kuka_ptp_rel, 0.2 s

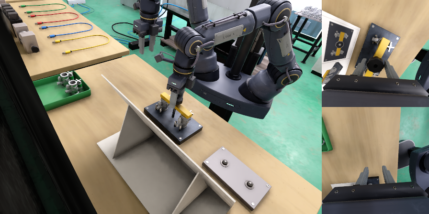R joints 37 3 33 98 -22 79 -72, 382 -327 1032, 0 0 -100, -95 30 0, 40. L joints -49 58 -24 58 4 78 124, 507 -103 959, -1 0 -100, -100 -3 1, 53. Torso joints 455. Base. Camera 1045 99 1425, -67 -32 -67, -52 85 11

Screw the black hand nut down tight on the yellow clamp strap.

L: PTP_REL {A1 -1.52, A2 0.14, A3 -2.74, A4 0.67, A5 2.14, A6 -0.49, A7 12.14}
L: GRIP(12.8)
